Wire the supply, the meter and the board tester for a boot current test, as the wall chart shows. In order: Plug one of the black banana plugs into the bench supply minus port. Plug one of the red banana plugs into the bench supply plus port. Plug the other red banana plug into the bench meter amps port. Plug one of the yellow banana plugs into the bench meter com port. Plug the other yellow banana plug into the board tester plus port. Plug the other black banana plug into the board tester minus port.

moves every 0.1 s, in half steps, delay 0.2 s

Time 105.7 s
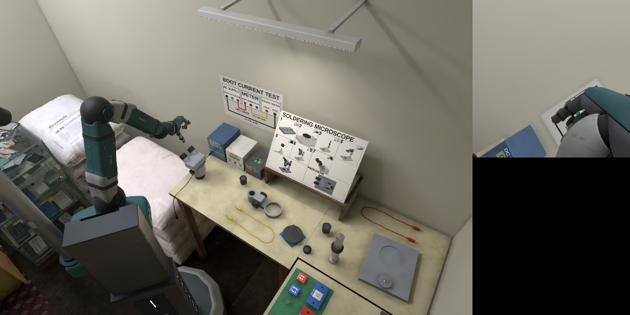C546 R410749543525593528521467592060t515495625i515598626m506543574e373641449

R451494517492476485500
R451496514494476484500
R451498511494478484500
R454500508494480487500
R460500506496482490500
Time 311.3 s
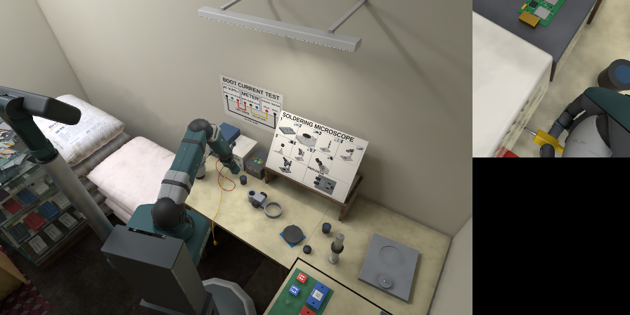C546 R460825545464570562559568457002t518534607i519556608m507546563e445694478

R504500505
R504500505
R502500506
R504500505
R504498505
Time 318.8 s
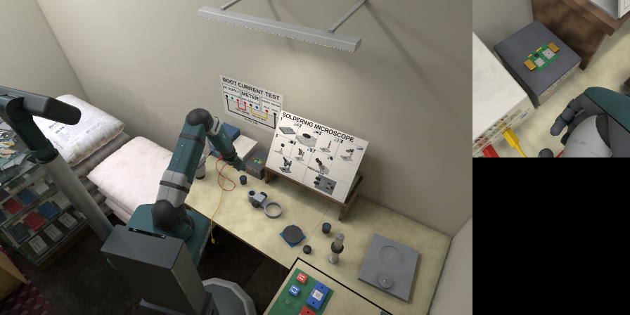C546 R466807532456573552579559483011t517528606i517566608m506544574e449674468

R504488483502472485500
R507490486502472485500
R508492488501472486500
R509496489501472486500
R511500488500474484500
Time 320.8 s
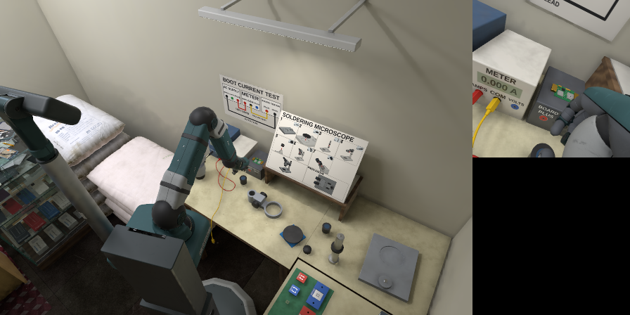C546 R474804519476596511573510567011t517528606i517566608m506544574e454669463

R505510493497478484500
R503508495497482487500
R503506497499488490500
R502506499499492493500
hold
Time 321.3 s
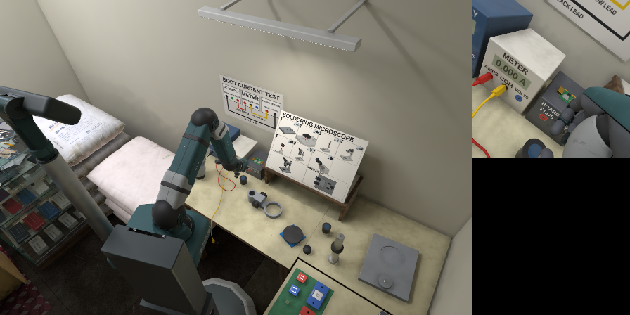C546 R476807517489599505559502581011t517528606i517566608m506544574e455671463

R500502500499498498500
R500500500
hold
hold
R501502502t499489501i499512500
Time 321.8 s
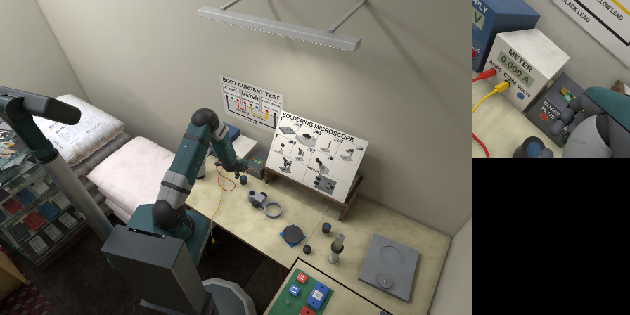C546 R477808517492600504555501583011t517528606i517566608m506544574e455672464

Rt497486506i498515505
R503506503t497488506i498514506
R504508505t498492504
R502510506t499495502
R504510507
R504510507502500499500t501498501
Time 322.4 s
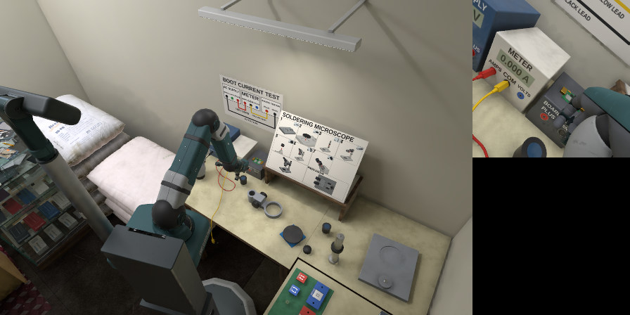C546 R477809517492600504555501583033t515514612i515582614m506544574e455673464

R504510505
R503508503
R501504504
hold
hold
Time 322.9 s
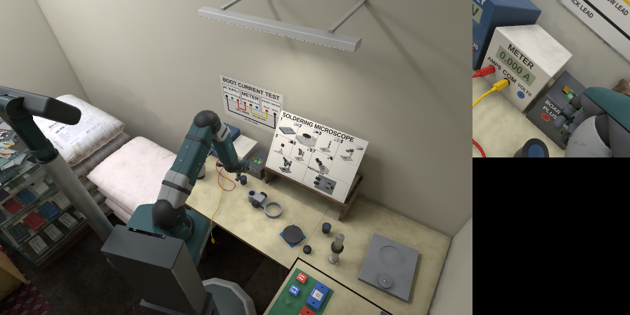C546 R478811519493600504555500583037t515510614i515582614m506544574e456676466

hold
R500502500
R500508500
R500510500
R500512500
R502514499
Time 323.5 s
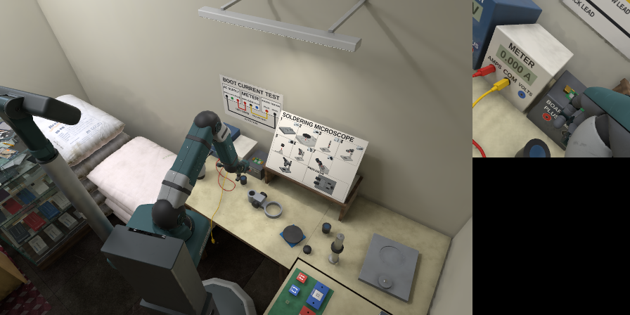C546 R478813519493600504555500583038t515510614i515582614m506544574e456676466

R502514499
R501512502
R500512500
R500512500
R500512500
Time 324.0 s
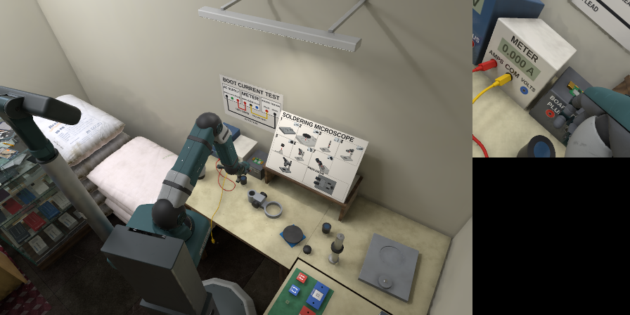C546 R478816519493600504555500583038t515510614i515582614m506544574e457679467

R500512500
R499512498
R499512498
R500510500
R500510500
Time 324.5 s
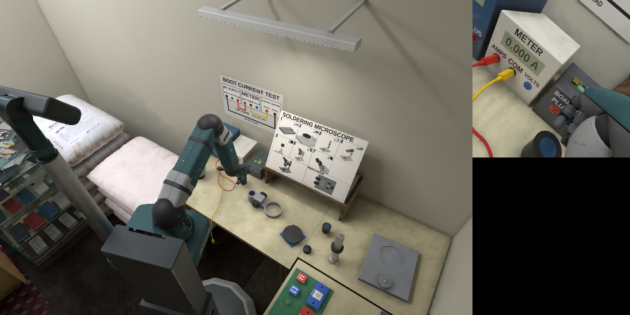C546 R478819519493600504555500583038t515510614i515582614m506544574e458682469

R500512500
R500512500
R500512500
R500510500
hold
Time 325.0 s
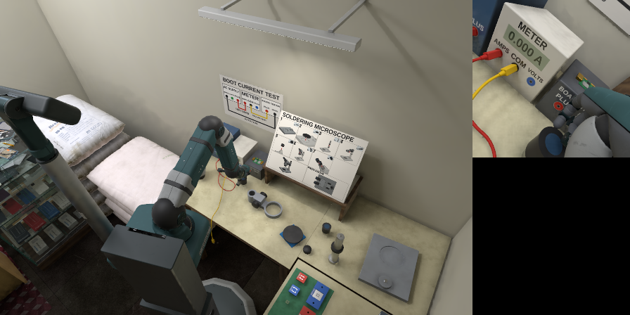C546 R478822519493600504555500583038t515510614i515582614m506544574e458685470

hold
hold
Rt501509493i502491494
Rt501513493i501488494
Ri501490495
Ri501493499
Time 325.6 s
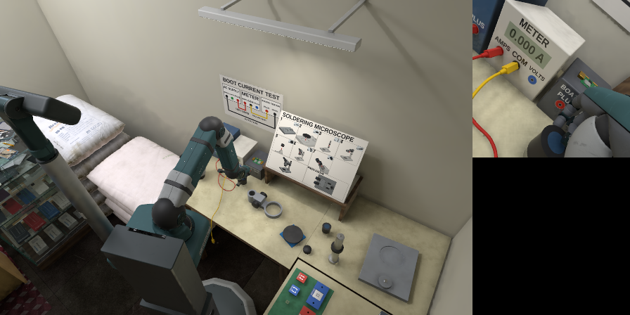C546 R478823519493600504555500583029t516516610i516577610m506544574e458686470

Rt500498499i501498499
Rt500501499i501496498m500500498
Rt500503499m500500497
Rm500500497
Rt500505499i500495499m500500497
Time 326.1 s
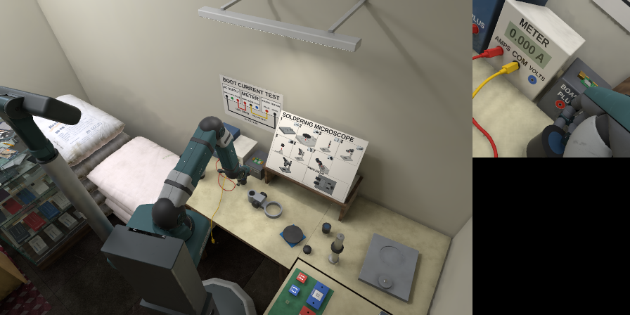C546 R478823519493600504555500583022t516520607i517571608m506544573e458686470

Rt501504499m500500497
Rm500500497
hold
Rm500500497
hold
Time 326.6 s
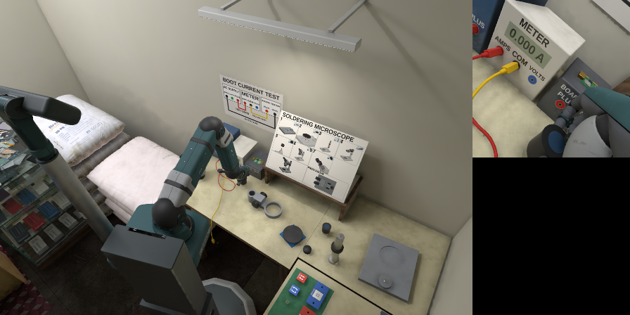C546 R478823519493600504555500583021t517521607i517571608m506544568e458686470

Rm500500497
hold
Rm500501497
hold
hold
hold
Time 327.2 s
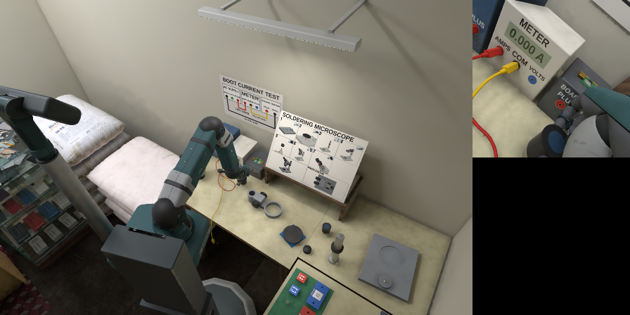C546 R478823519493600504555500583022t517521607i517571608m507544564e458686470

R497498500
R494496500
R491496502500498500500
R490498504
R490498504500498500500
R490498504500498500500
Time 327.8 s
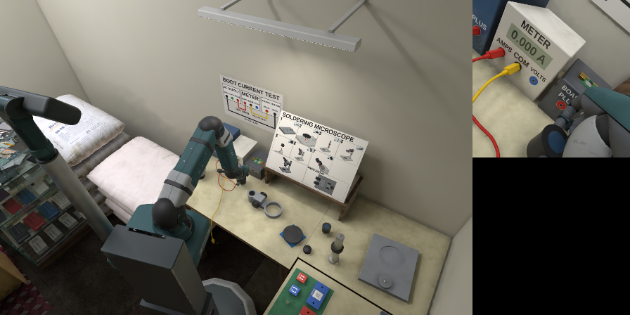C546 R477823519493600504555500583022t517521607i517571608m507545563e458686470

R489498502500498500500
R487500501500498500500
R487500501500498500500
R489498502500496500500
R487498503
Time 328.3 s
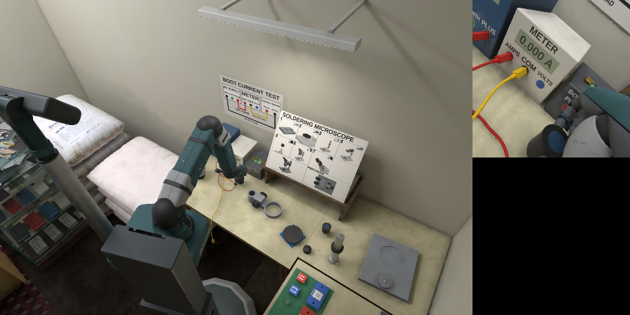C546 R474823520493600504553500585022t517521607i517571608m507545563e456685471

R487500503
R489500502500498500500
R489500502500496500500
R486500502
R487500501
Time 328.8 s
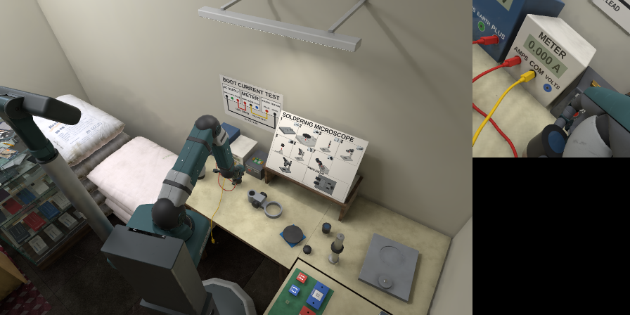C546 R471823521492600504551500586022t517521607i517571608m507545563e454685471

R490500501500498500500
R493502501
hold
hold
hold
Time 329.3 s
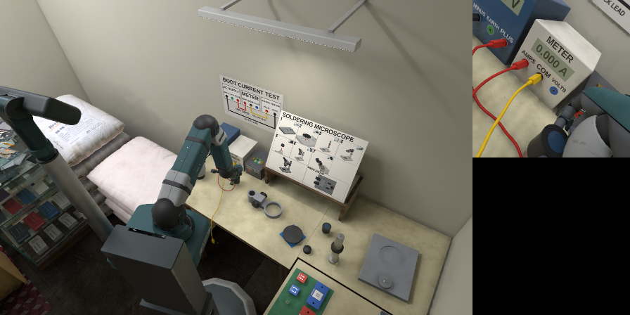C546 R468823521492600504549500587022t517521607i517571608m507545563e453685472

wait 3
R500500500t500502499i501497499
Rt501500500i500499500
Rt500498500i500502500
Rt498496500i499504500
Rt498491505i498511505m500499503
Rt498491506m500499507
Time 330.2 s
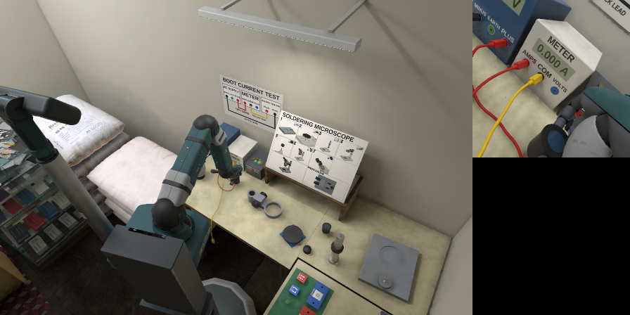C546 R468823521492600504549500587023t518520607i517572608m507545563e453685472

Rt499495503i499506503m500498507
Ri500501500m500500506
Rt500501500m500500505
hold
hold
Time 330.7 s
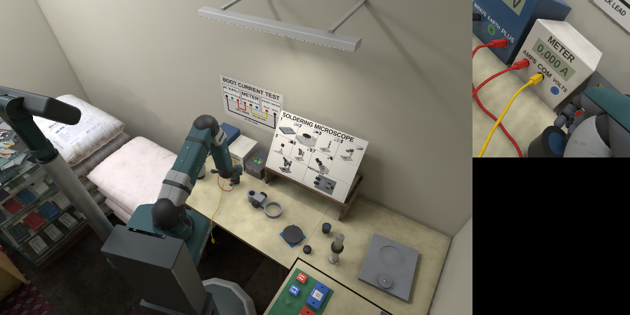C546 R468823521492600504549500587036t515511612i515582613m507543570e453685472

hold
R500496500m500500501
R500492500
R500488500
R500484500
R500480500
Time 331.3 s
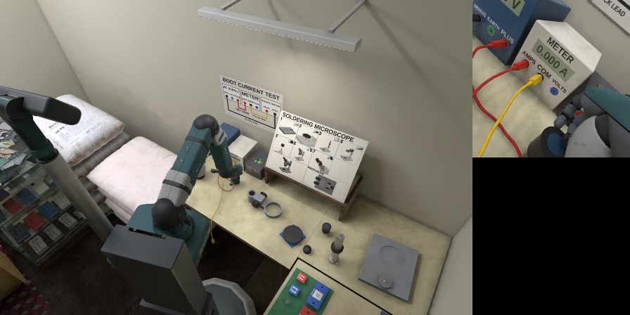C546 R468822521492600504549500587036t515512612i515582613m507543574e453685472

R499476498
R500474500
R500474500
R500472500
R497474497
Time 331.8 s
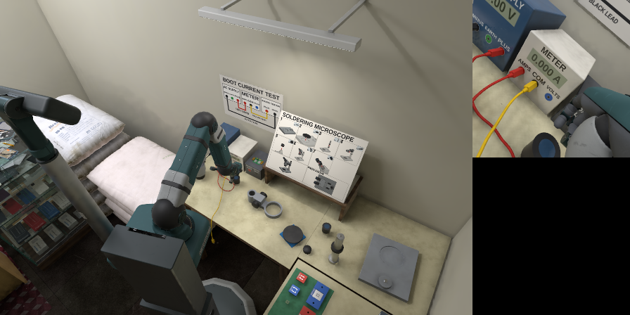C546 R468817521492600504549500587036t515512612i515582613m507543574e452680470

R496474495
R495474494
R495478494
R495484494
R496488495
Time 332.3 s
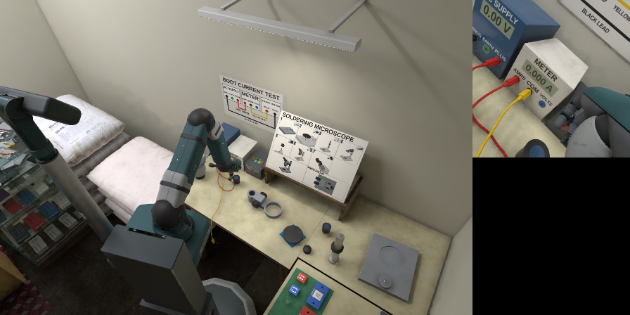C546 R468810520492600504549500587036t515512612i515582613m507543574e451674467

R496492495
hold
R500498500
hold
hold
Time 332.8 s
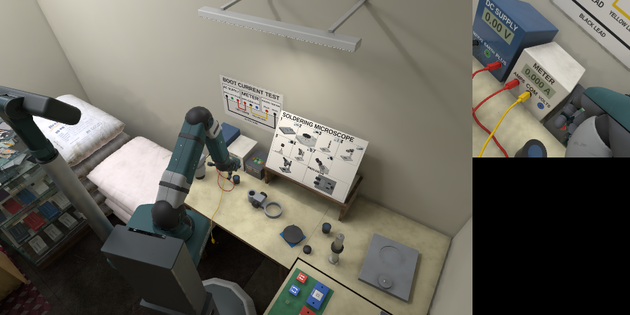C546 R467807519492600504549500587036t515512612i515582613m507543574e450671466

B499500500
B491500495
B476500488
B460501479
B450501474
B447501473
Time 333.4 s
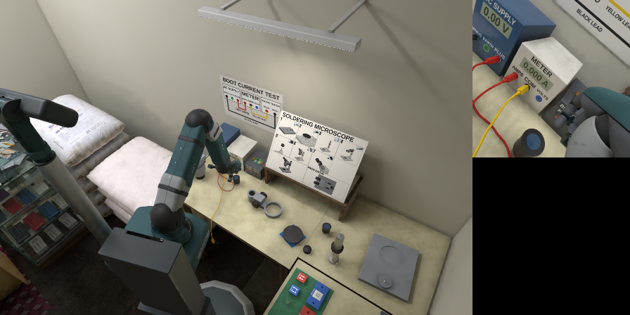C546 R468808512492600504551501586036t515512612i515582613m507543574e450671461

B453501477
B465501481
B481500490
R501502504
hold
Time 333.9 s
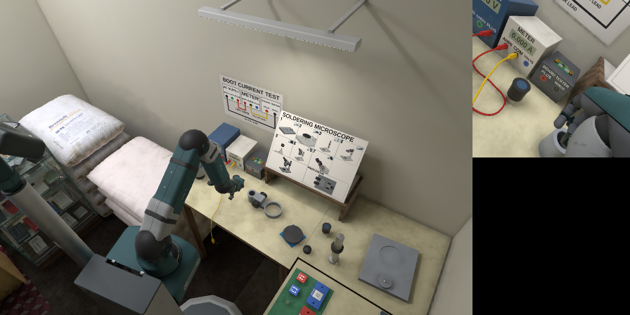C546 R471807485493600505558500581036t515512612i515582613m507543574e449671435

hold
hold
R496498493500496497500
R492500491500492494500
R485500486499488493500
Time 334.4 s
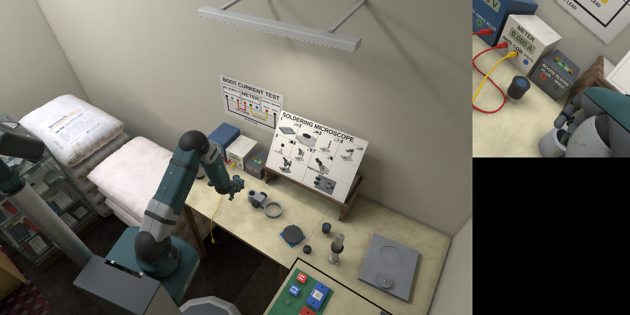C546 R471807485493600505558500582036t515512612i515582613m507543574e448671434

R480498480499486490500
R476500476499482487500
R471504473498478483500
R469506471500476482500
R471506473500476482500
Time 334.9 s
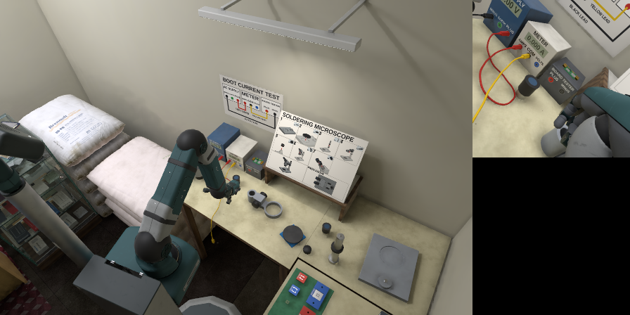C546 R466807480502600504547496588036t515512612i515582613m507543574e447670434

R471504473500476482500
R472504474500476482500
R472504474500478482500
R470506475501478480500
R470506475501478480500
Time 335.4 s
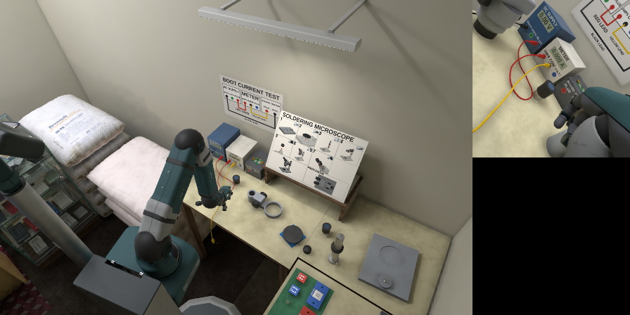C546 R460808473518598506525490596036t515512612i515582613m507543574e444670436

R472508474501478480500
R473508476501478480500
R475506477501478480500
R473508478501478480500
R473510478503478479500
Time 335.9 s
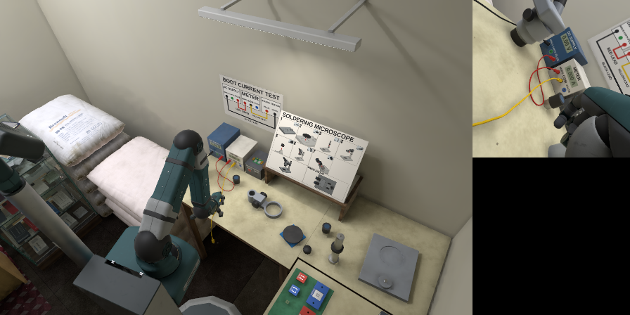C546 R453809467534593513503486599036t515512612i515582613m507543574e442675439

R475512477503478479500
R474512480503478479500
R472514480504480480500
R472516480504480480500
R473518481506480479500
